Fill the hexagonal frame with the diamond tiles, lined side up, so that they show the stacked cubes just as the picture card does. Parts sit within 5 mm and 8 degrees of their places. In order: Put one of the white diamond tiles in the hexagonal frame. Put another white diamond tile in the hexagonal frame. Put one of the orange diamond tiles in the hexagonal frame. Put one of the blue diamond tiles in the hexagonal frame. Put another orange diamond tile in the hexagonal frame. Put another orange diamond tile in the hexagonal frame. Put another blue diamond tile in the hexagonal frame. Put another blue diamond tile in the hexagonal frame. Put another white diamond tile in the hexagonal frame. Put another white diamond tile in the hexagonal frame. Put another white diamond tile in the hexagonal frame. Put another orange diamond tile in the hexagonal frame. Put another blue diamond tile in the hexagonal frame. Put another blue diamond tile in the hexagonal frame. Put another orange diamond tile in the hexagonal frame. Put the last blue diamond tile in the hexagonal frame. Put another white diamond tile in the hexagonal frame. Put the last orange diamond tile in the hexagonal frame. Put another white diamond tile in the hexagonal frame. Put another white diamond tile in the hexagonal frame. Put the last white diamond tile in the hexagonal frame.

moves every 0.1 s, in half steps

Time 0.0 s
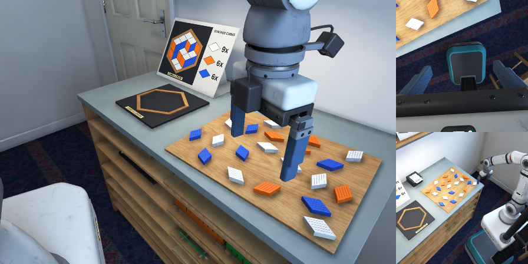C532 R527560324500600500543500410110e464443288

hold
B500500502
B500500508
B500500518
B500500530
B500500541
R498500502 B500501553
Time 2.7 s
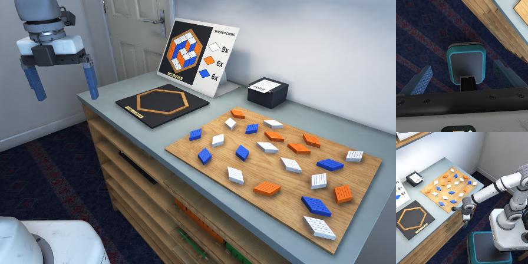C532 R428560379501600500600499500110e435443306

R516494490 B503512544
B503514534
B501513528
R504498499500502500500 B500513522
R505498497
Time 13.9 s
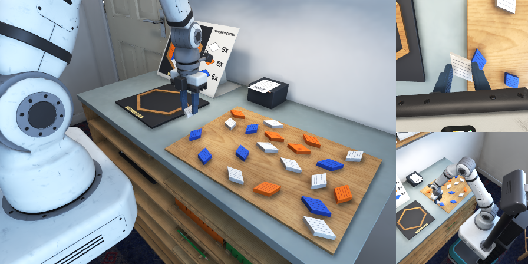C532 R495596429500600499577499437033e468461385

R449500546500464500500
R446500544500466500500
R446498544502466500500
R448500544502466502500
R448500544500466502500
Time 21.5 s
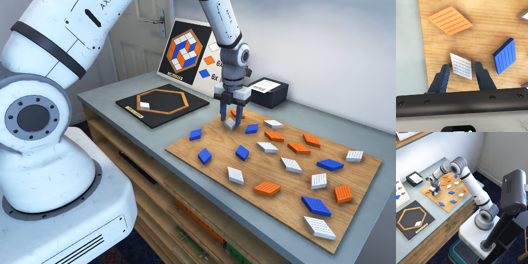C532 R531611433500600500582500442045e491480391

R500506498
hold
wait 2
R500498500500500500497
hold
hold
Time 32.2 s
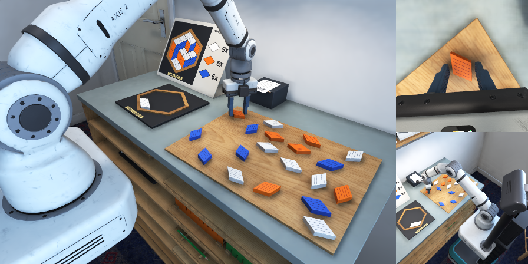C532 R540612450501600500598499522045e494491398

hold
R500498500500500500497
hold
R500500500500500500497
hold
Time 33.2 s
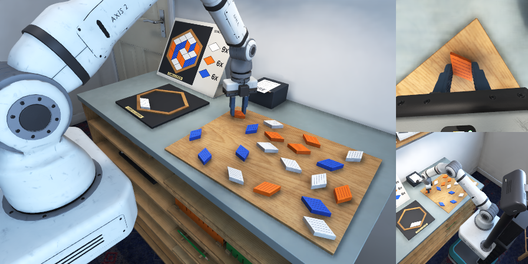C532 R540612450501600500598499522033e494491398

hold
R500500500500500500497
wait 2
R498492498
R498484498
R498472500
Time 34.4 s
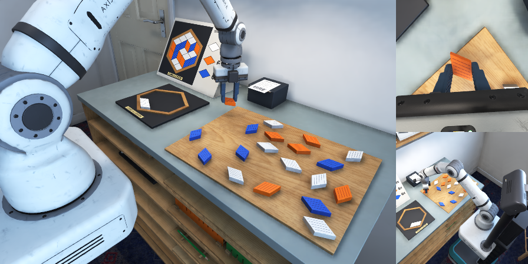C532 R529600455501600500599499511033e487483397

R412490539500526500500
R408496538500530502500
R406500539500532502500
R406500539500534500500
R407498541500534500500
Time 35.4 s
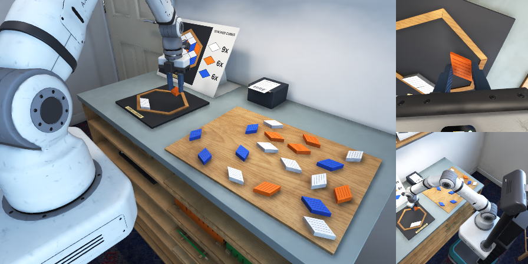C532 R482599476501600499589499454033e461481409

R408500540500532502500
R410500538500530502500
R415500535500526500500
R421500533500524500500
R431504531500520502500
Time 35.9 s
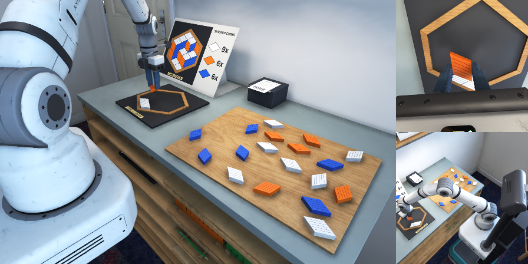C532 R457599488501600499572499430033e448484414

R440508527502516502500
R451512521502512500500
R461518517500508500500
R472522512
R485520507500502502500
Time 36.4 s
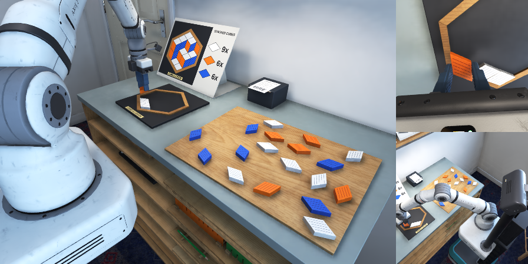C532 R446604492500600499566499425033e442489418

R492516502
R498510500
hold
R500502500
R500500500
hold
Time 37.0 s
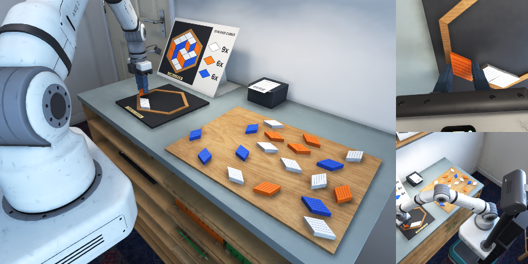C532 R446606493500600500565500424033e442491419

hold
R500502500
R502504500
R502508500
R500512498
R500514500
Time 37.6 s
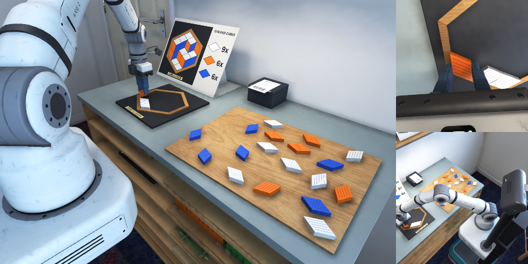C532 R446608493500600500565500424033e442492420

R500514500
R500512500
R498508498
hold
R500502498
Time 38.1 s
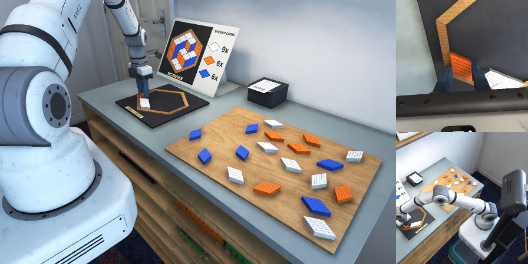C532 R446610493500600500565500424033e442494421

hold
hold
hold
R500498500500502498508
hold
R498500500500500500500
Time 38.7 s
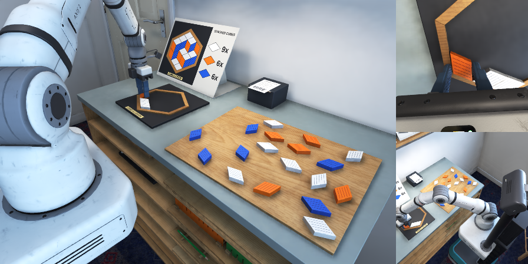C532 R446610492501600499565499424042e442494421

R500500500
hold
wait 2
R500494500
R500484500500500500504
R502472498
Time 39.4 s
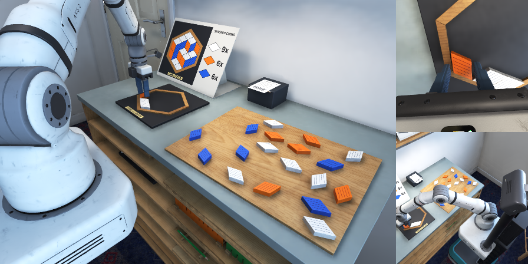C532 R446609492500600499565499424043e442493420

R507462492
R519462473500502500500
R535468454500504500500
R550478436500506500500
R560488426500508500500
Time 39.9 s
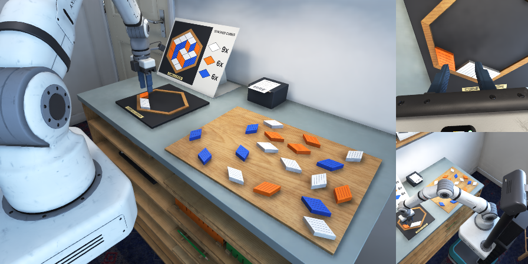C532 R452601483500600500563500422045e445482413

R562494419500510500500
R562496417500510500500
R562498417498510500500
R564500417498512500500
R564502417500512498500
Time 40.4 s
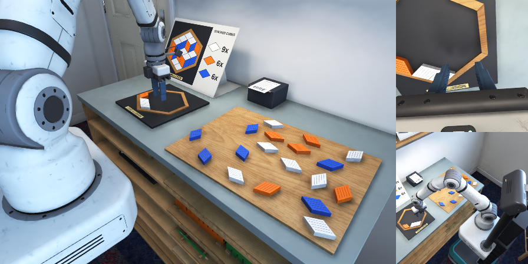C532 R467600463500600500556500417045e455471402

R562502417500512498500
R562500417498510500500
R564500417498510500500
R564500419500510500500
R563500421500510498500
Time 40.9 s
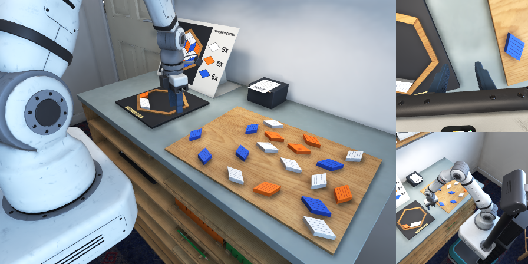C532 R484600441500600500547500412045e464465392

R557500424498510498500
R552504429498508500500
R546510439500506500500
R540518448500504498500
R525528464
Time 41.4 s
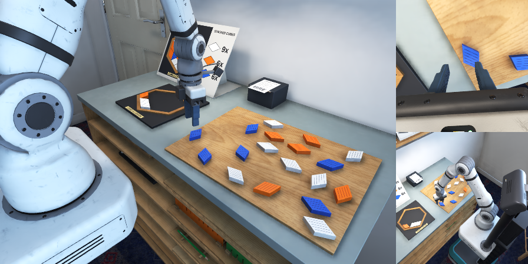C532 R499602421500600500540500408045e473463384

R514538481
R507536492500502500500
R501530496
R500520498
R500512500
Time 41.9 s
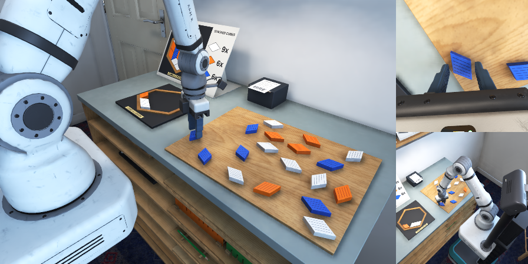C532 R501611418500600500539500408045e478468387

hold
hold
R500500500
hold
R500500500500500500497
hold
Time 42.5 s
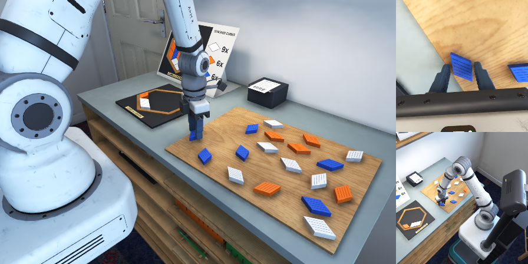C532 R501612418500600500539500408042e478468388

R500498500500500500497
hold
R500500500500500500497
hold
R500500500500500500497
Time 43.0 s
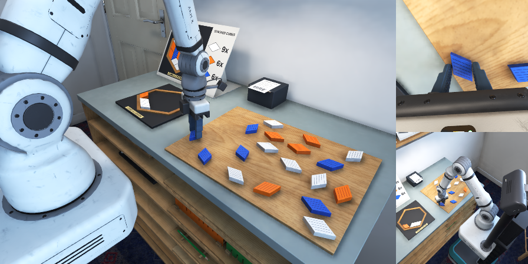C532 R501612418500600500539500408034e478468388

hold
R500500500500500500497
hold
R500500500500500500497
hold
R500500500500500500497
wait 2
R500494500
R500486500
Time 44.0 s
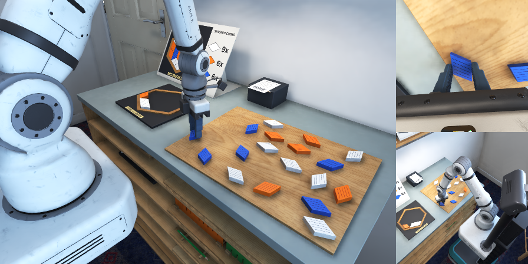C532 R501611418500600500539500408033e478468388

R498472500
R495462503500502500500
R483456518500506500500
R471458537500512500500
R455468559500516500500
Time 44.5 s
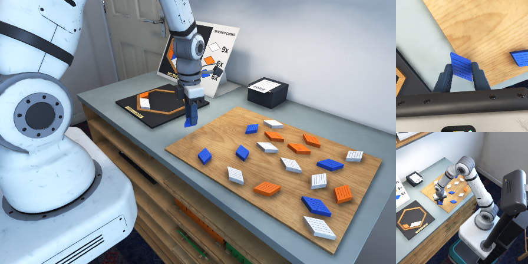C532 R496601424500600500533500406033e472463384

R446480573500522500500
R442492580500526500500
R440498583500526500500
R439500585500528502500
R439498585500530502500
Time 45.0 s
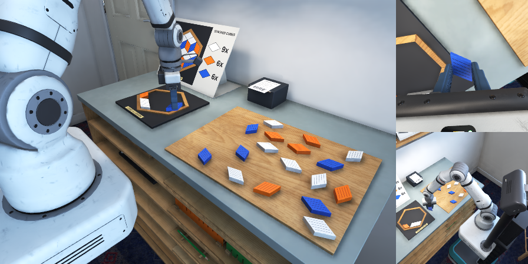C532 R481599446500600499509499400033e462465394

R438500583500530500500
R438500583502530500500
R438500581502530502500
R440500581500528502500
R445500577500524500500
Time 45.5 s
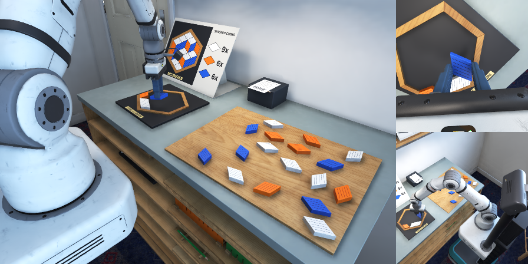C532 R466599466500600499484499401033e453473404

R450500570500520500500
R454502561502518500500
R460506554502516500500
R465512545502512502500
R473518535500508502500
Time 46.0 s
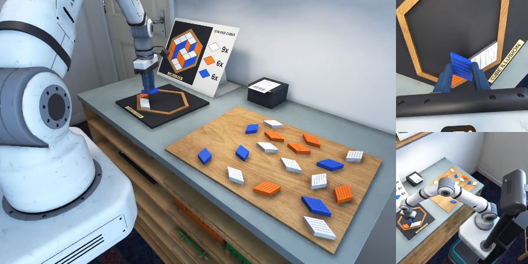C532 R454601483500600500468500405033e447481413

R481520525
R489520517500502500500
R497518507
R500512502502500500500
R500506500
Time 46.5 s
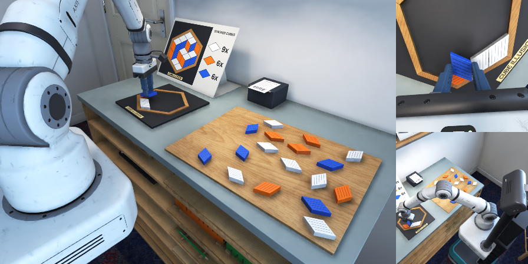C532 R452606486500600500467500406033e445487416

hold
hold
R500502500
hold
R502506500
R502510500
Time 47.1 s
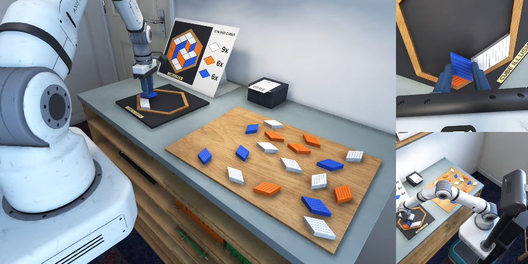C532 R452607486500600500467500406033e445487417

R500512500
R500510500
R498508500
R498508500
R496506499
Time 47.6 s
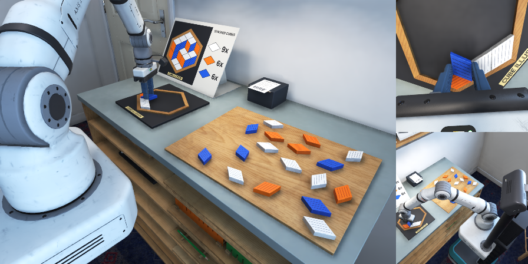C532 R452609487500600500467500406033e445489418

R494502499
hold
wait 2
R500500500500500500508
hold
hold
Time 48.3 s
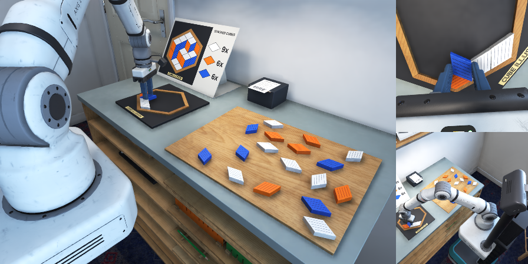C532 R451609487500600500467500406037e445489418

hold
hold
hold
R500494500
R500486498
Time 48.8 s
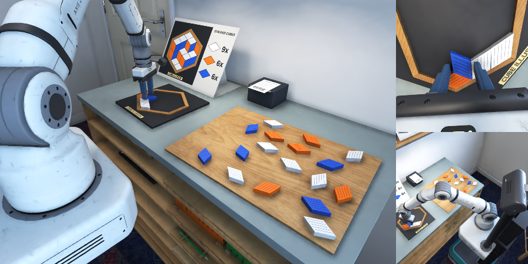C532 R451609487500600500467500406041e445489418

R501472496
R506464490500500500504
R521464475
R535472454
R549482434500502500500
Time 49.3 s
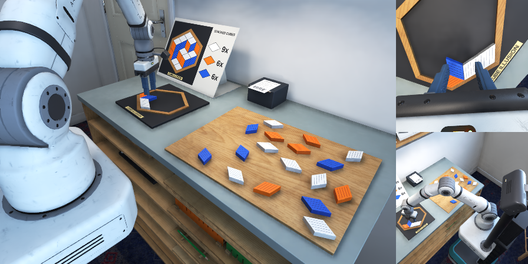C532 R455601481500600500467500406045e447481412

R555490425
R560496419498502500500
R562498417498502500500
R561500415500502500500
R562500417500502500500
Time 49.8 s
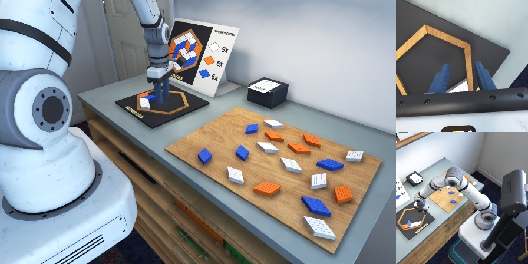C532 R472600457499600500465500406045e456471401

R562500417
R562500417498504498500
R562500417
R562500417500502500500
R562498417500504500500
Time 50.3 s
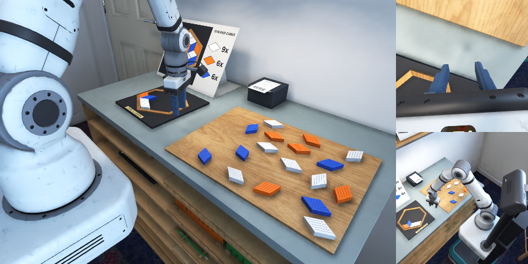C532 R489600434499600500462500407045e465464391

R561498415
R561498415
R561500415500502498500
R561500415500504498500
R562500417498504500500
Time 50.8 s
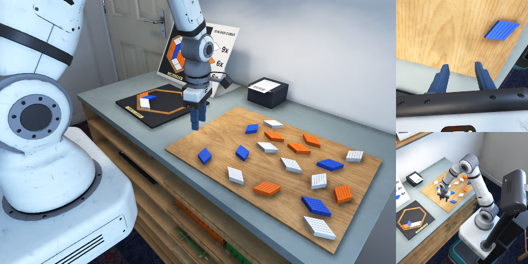C532 R505600411500600500460500408045e475460378

R562500419498504500500
R562500417
R562500417500502498500
R562500417
R561500415498502500500
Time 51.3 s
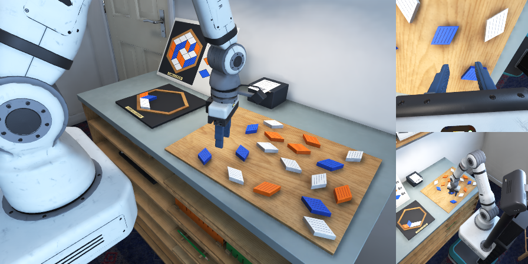C532 R521600389500600500458500409045e485460366

R559500415498504500500
R560498417
R561498421500502498500
R560502426
R554506429
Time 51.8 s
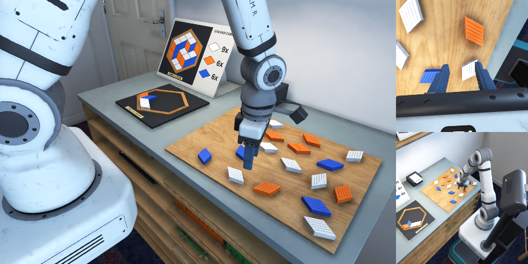C532 R537600367500600500456500410045e493461353

R546512439498502500500
R538520449
R527530465
R514538481
R507536492
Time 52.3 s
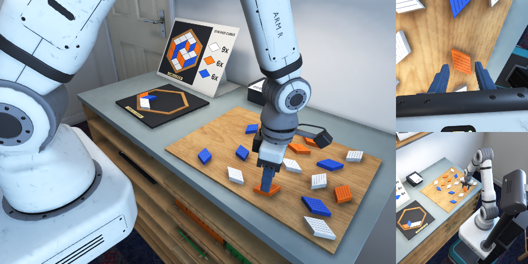C532 R544607357499600500455499411045e502466347

R502528498
R500520500
R500512500
hold
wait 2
R498500500500500500497
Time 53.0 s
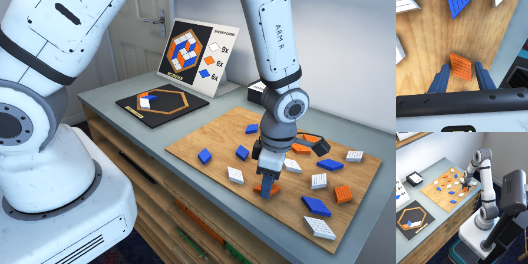C532 R544612357499600500455499411045e506470348

hold
hold
R500500500500500500497
hold
R500498500500500500497
